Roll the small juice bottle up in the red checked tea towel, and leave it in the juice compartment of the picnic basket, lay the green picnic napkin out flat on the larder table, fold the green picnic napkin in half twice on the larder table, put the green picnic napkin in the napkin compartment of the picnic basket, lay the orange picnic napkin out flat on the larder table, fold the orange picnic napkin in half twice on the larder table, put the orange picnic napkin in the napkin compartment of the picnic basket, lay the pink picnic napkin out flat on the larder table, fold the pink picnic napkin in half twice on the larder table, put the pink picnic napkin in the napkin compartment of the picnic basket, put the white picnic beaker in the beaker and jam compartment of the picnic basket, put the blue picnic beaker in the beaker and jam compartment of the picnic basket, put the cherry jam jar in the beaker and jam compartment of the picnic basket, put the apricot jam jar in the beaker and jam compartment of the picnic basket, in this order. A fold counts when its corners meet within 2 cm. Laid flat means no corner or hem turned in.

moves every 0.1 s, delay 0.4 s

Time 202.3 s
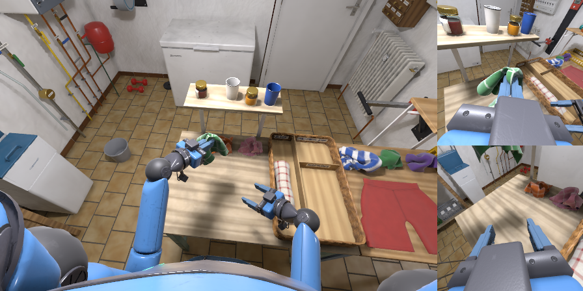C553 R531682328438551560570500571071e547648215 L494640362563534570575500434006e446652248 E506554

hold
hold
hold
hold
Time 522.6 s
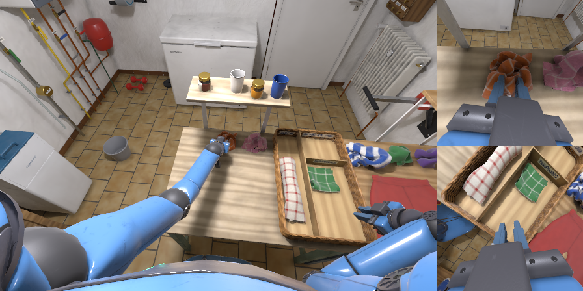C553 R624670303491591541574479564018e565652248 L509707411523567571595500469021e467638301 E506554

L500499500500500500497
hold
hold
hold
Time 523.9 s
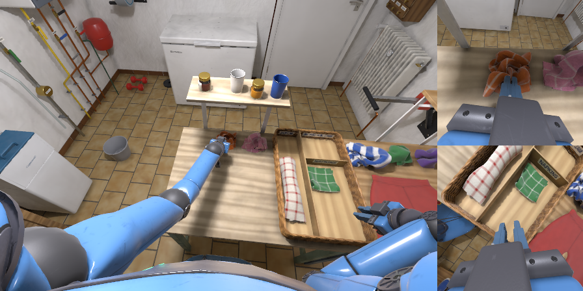C553 R624670303491591541574479564018e565652248 L508707410523567571595500469003e466638300 E506554

R490500506501499502500 L497476487
R487500508502498503500 L496475484501501500500
R485501509502498505500 L496476481502501500500
R484502510503497507500 L496476480502500499500
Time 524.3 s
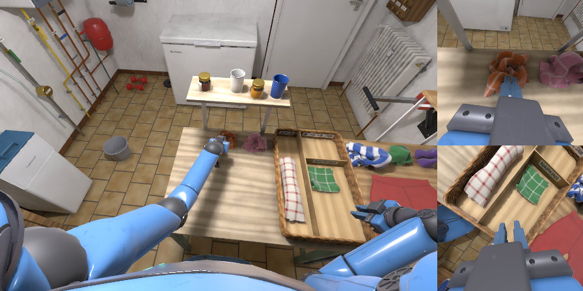C553 R621670305491591541574479564018e563652247 L507700407523567571595500469003e464642293 E506554

R483501511504496508500 L496477480503500499500
R482501511504496508500 L496478480503500499500
R482500510504496508500 L496478479503500499500
R482500510504496508500 L496478479503500499500
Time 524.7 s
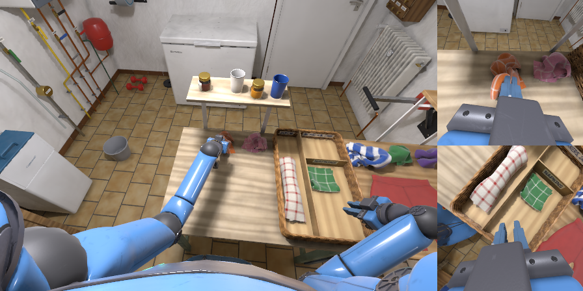C553 R615670309484589543573481565018e562652247 L506690400524566572595500468003e461646286 E506554

R482500510504496508500 L496478480503500499500
R483500510504496508500 L496478481503500499500
R483501511504496508500 L496479481503500499500
R481501512504496508500 L496479481503500499500
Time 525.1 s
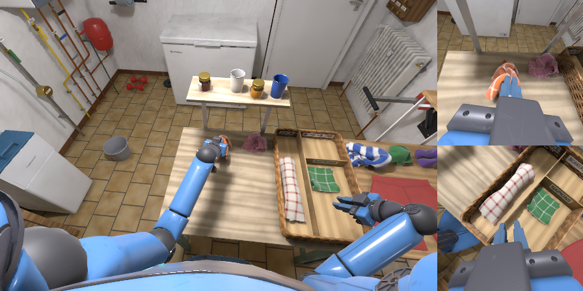C553 R608671314471583547571486569018e562652247 L504680390525562574595500468003e457650275 E506554

R477501512504495509500 L496478481503500499500
R474501511505495509500 L496478482503501499500
R472501511505496509500 L495479482503502499500
R472501511505496509500 L495478482503501499500
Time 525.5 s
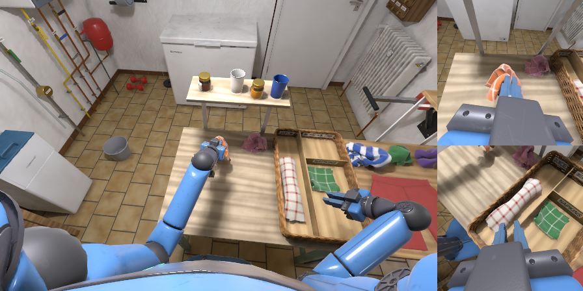C553 R600671319458576550568490573018e562652247 L502670381526558577595500468003e453652267 E506554

R472502511504495509500 L496479482503501499500
R473503511504495509500 L497479483503502499500
R471503511505496510500 L497479483503502499500
R470503512505496510500 L497479482503501499500
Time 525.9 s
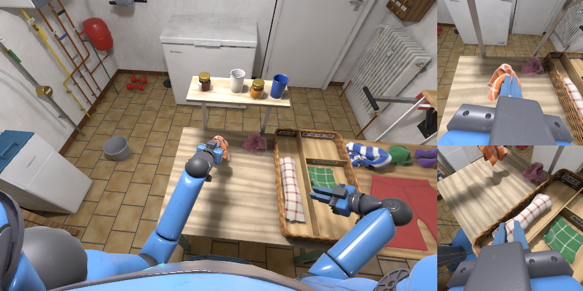C553 R588672324445566551564494577018e560652247 L500661373528554579594500467003e450652259 E506554

R470503512504495509500 L497479484503501499500
R471503511504495508500 L498481486503501499500
R471505510504496508500 L498483490503501499500
R472507509504497508500 L499484493
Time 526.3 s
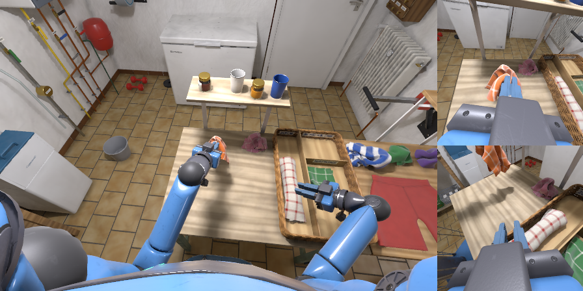C553 R575673329432553551559498581018e557653245 L498651365530550581594500465003e446653253 E506554

R472507509504497507500 L499485495502500499500
R472506509503497506500 L500487496502500499500
R473506508503497505500 L500488497502500499500
R475506506502498505500 L499489498
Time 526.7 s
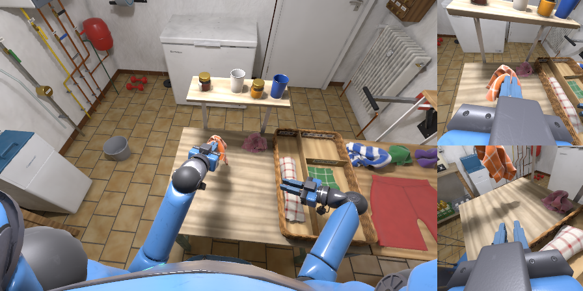C553 R560676335422539549553500585018e556653244 L497642359532546583593500464003e444652249 E506554

R480505505502498504500 L499491498501500500500
R485504504502498503500 L500493498501500500500
R491502503501499502500
R496501501
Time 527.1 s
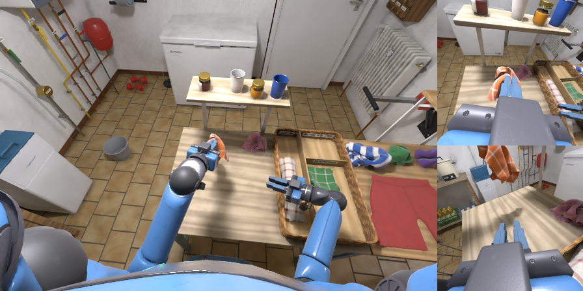C553 R549678339417531547549500587018e555653244 L497637358533544584593500464003e444652249 E506554

L500499500
hold
hold
hold
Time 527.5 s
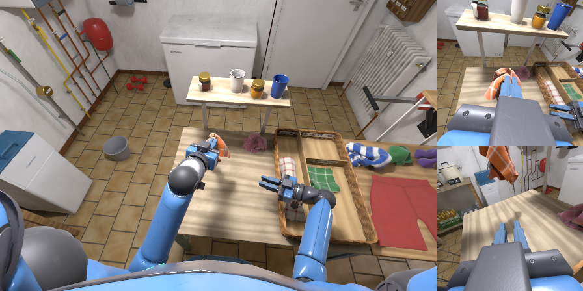C553 R543680340415527545547500588018e555653244 L497635357533543584593500464003e444652249 E506554

hold
hold
hold
hold
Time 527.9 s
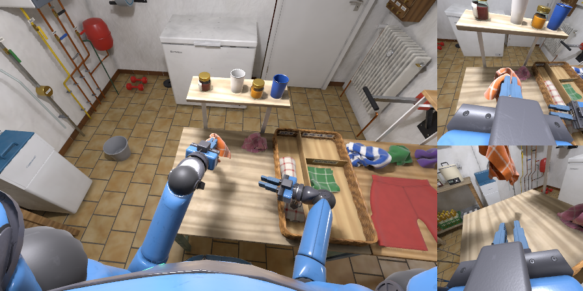C553 R543680340415527545547500588018e555653244 L497635357533543584593500464003e444652249 E506554

R500498500 L500498500
R500491500e500492500 L500492500e499491498
R500483500e500482500 L500483500e499482498
R500479500e500478500 L500479499e499478498
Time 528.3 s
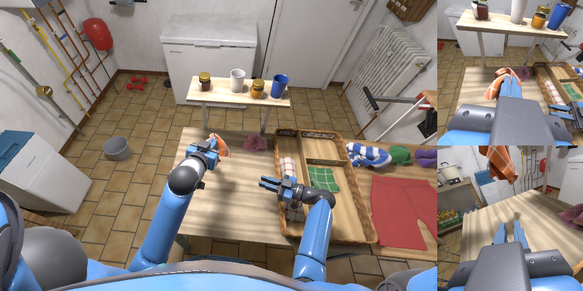C553 R543680340415527545547500588018e555653244 L497635357533543584593500464003e444652249 E506554

R500481499e500480500 L500481499e499480498
R500486499e500486500 L500486500e499485498
R500494500500500501500
hold
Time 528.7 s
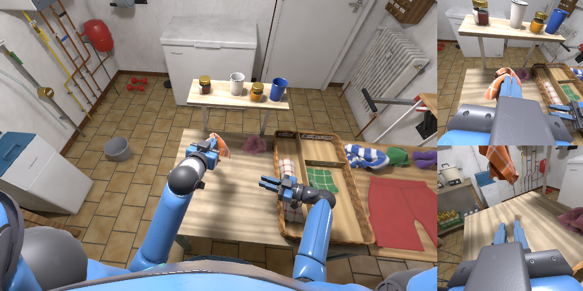C553 R543680340415527545547500588018e555654244 L497634357533543584593500464003e444654249 E506554

hold
hold
hold
hold
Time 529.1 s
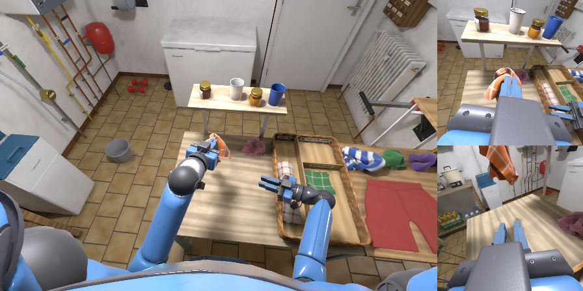C553 R543680340415526545547501588018e555652244 L497635357533543584593500464003e444652249 E506554

hold
hold
R499500500500500500511
R498499501501500501500 L499499499501499500500
R493498503502501503500 L498499499501497500500
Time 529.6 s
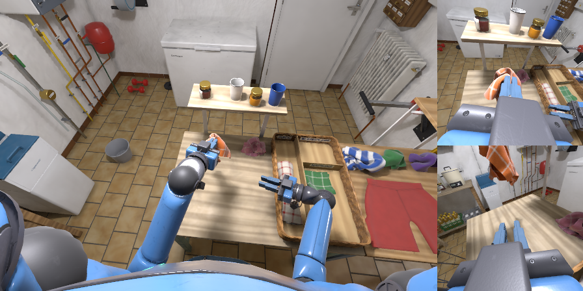C553 R543680340415526545547501588018e555653244 L497635357533543584593500464003e444652249 E506554

R488496504503502505500 L497498499500494500500
R483494506505502508500 L495497498500490500500
R479492509507502510500 L494496498500488500500
R477491510508502511500 L494496499500487500500
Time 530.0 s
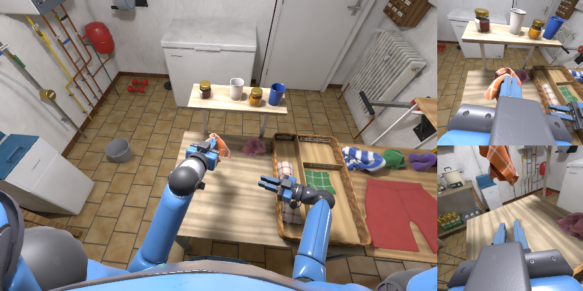C553 R543680341415525546547500588018e555653244 L496635357531542585594500465003e444652249 E506554

R476490510508503512500 L494496499500486500500
R476491509508503512500 L493497498500486500500
R476492509508503512500 L493496498500486499500
R476491509508503512500 L493496497500486499500
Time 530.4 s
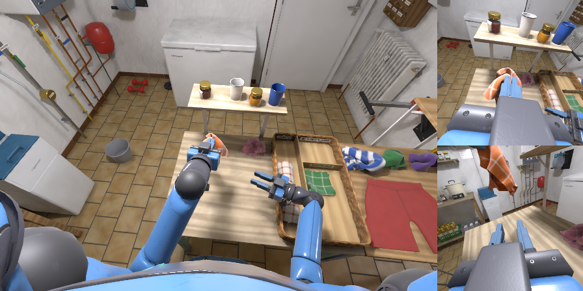C553 R534677344414509550550499587029e555653243 L494633357518542589598500480003e444652250 E506554

R477491509507502511500 L493496497500486500500
R478492509507502511500 L493496497499487500500
R479492508507503511500 L494497497499487500500
R479492507507503511500 L494497497500487500500
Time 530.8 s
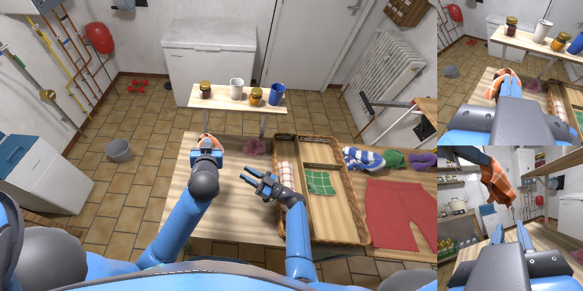C553 R522672349417485553554498584029e555653245 L491632355496542591600499504003e447653255 E506554

R478492508507502511500 L494496496500486500500
R477491509508502511500 L493496496500486500500
R477491510508503511500 L494496497500486500500
R478492509507503511500 L494496497500486500500
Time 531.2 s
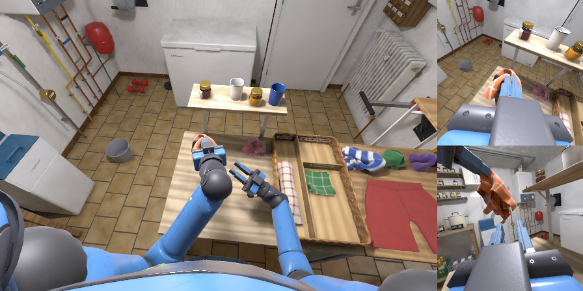C553 R514669352422467554557498582029e555652249 L488630354480542588598499522003e451652258 E506554

R480493508507502511500 L494496496500487500500
R484494506506501509500 L495497496500490500500
R488495504504501506500 L496498497499493500500
R493497502502501503500 L498499498499496500500
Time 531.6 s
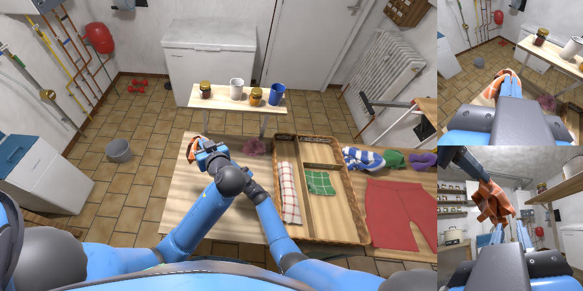C553 R503665357433446551561499579029e551650262 L485628352460542581589499545003e459651264 E506554

R497498500 L499499499500498500500
R499499499
R500500499500500500500
R500500500
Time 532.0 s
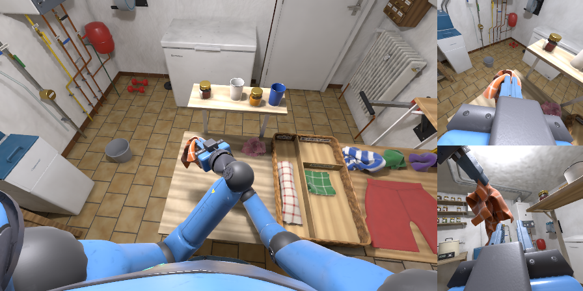C553 R497663359440437549563500578029e548647272 L484628351451543576584500554003e462651266 E506554

hold
hold
hold
hold
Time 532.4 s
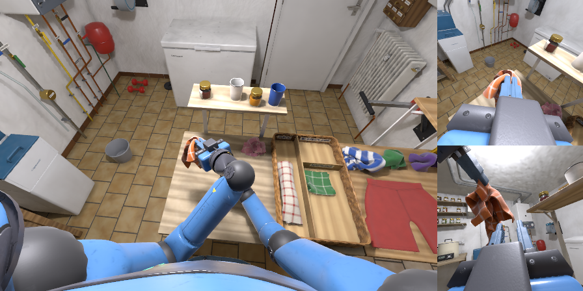C553 R497663359440436549563500578029e547647273 L483628351450543576583499555003e463650267 E506554

hold
hold
hold
hold
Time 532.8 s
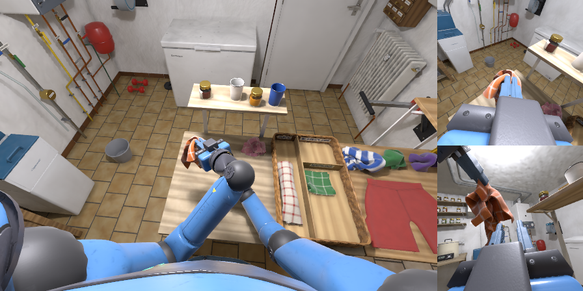C553 R497663359440436549563500578029e547647273 L483628351450543576583499555003e463650267 E506554

hold
hold
hold
hold
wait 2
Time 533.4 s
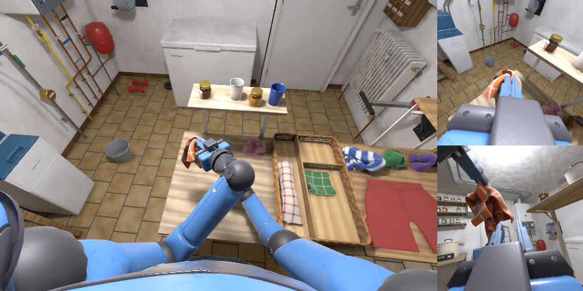C553 R497663359440436549563500578029e547647273 L483628351450543576583499555003e463650267 E506554

hold
hold
hold
hold
R499499500
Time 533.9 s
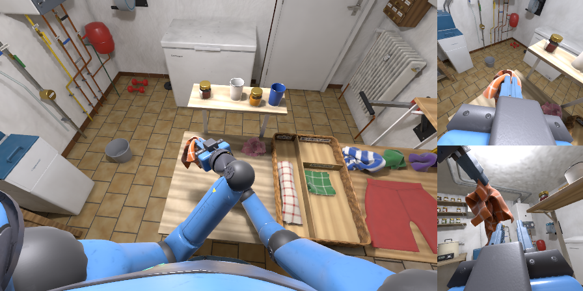C553 R497663359440436549563500578029e547647273 L483628351450543576583499555003e463650267 E506554

R498498501
R497497502
R495495504
R494493506
R492492507
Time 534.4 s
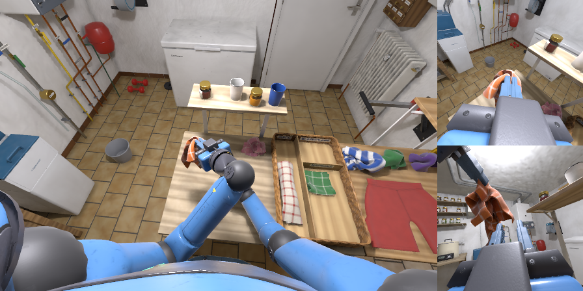C553 R497662359440436549563500578029e547647273 L483628351450543576583499555003e463650267 E506554

R491492507
R491491507
R491490507
R491491507
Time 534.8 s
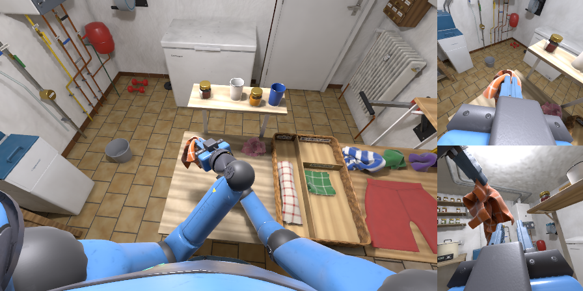C553 R494660362440436549563500578029e546647274 L483628351450543576583499555003e463650267 E506554

R492492506
R495493504
R497495503
R498498501
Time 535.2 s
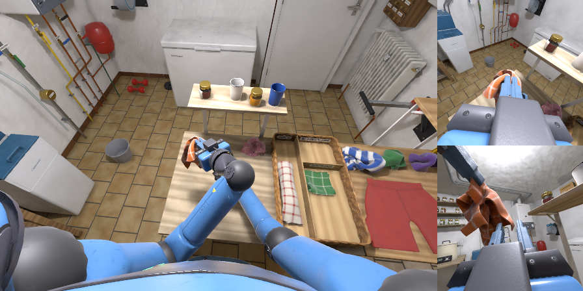C553 R490656365440436549563500578029e544646275 L483628351450543576583499555003e463650267 E506554

hold
hold
R500500500500500500493
hold
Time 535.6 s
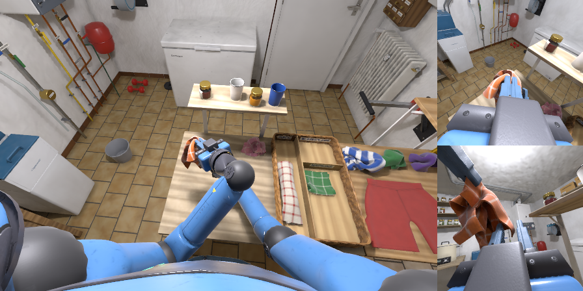C553 R488654367440436549563500578029e544646276 L483628351450543576583499555003e463650267 E506554

hold
R500499500500500500504
R500499500500500500504
R500500500500500500504
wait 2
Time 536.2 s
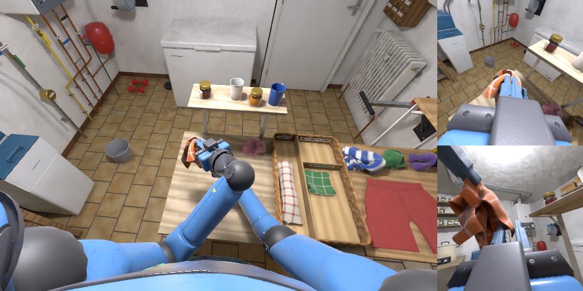C553 R488654367440436549563500578022e544646276 L483628351450543576583499555003e463650267 E506554

R500500500500500500494
hold
R500499499500500500497
hold
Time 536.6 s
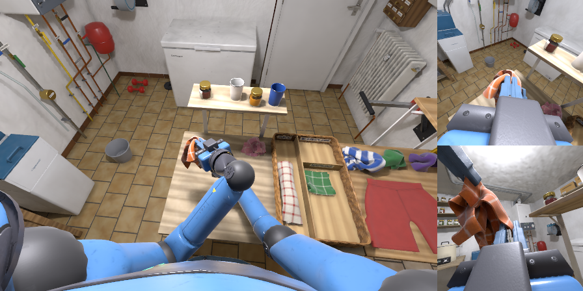C553 R488654367440436549563500578016e544646276 L483628351450543576583499555003e463650267 E506554

R500500500500500500497
hold
hold
hold
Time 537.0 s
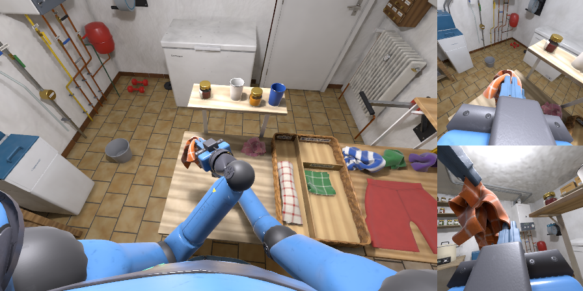C553 R488654367440436549563500578004e544646276 L483628351450543576583499555003e463650267 E506554

hold
R500500499500500500504
hold
hold
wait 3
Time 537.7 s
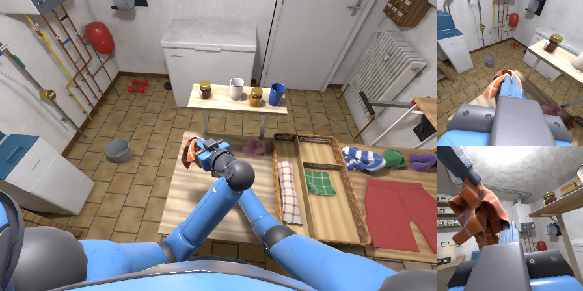C553 R488654367440436549563500578002e544646276 L483628351450543576583499555003e463650267 E506554

R500499500
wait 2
R500499500499500499500 L499500501500502500500
R501499500498500498500 L498500502500504500500
R501499499497500496500 L498500502501507500500
R501497499496500495500 L498501503501511500500
R502496499495500494500 L496501504500513500500
R503496499495500493500 L495501504500514500500
